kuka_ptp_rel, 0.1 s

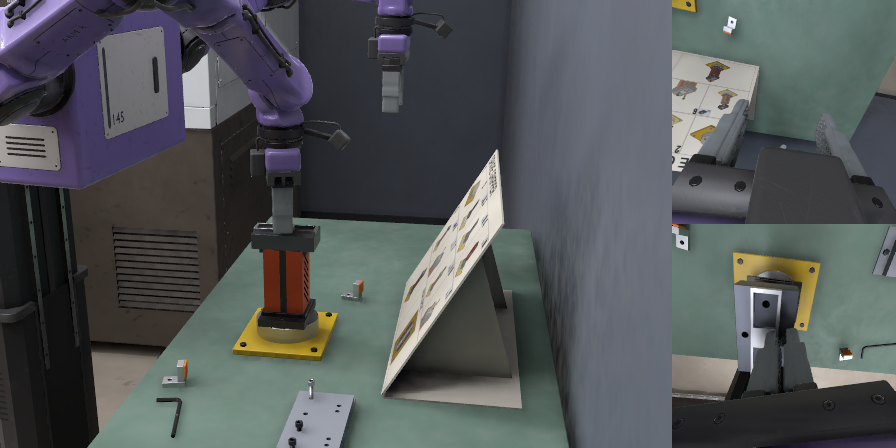R joints 124 14 55 116 96 65 42, 370 -13 198, 0 0 -100, 41 -91 0, 8. L joints 144 66 44 108 76 108 7, 460 337 331, 0 -1 -100, -12 99 0, 72. Torso joints 822. Base. Camera 788 -1147 593, -27 91 -31, 96 28 0

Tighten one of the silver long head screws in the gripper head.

R: PTP_REL {A1 0.59, A2 -0.38, A3 -0.44, A4 0.04, A5 0.81, A6 -0.72, A7 11.75}
R: GRIP(7.1)
